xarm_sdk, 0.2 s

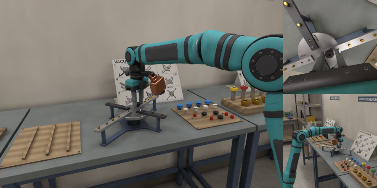R 789 186 92, 0 0 -100, 44 -90 0, 33. Camera -25 487 412, 89 -35 -30, -37 -93 -2
arm.set_servo_cartesian([788.5, 186.4, 91.8, 179.9, -0.1, 25.8])
arm.set_gripper_position(256)

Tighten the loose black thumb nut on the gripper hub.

arm.set_servo_cartesian([788.2, 186.6, 92.3, 179.9, 0.0, 46.3])
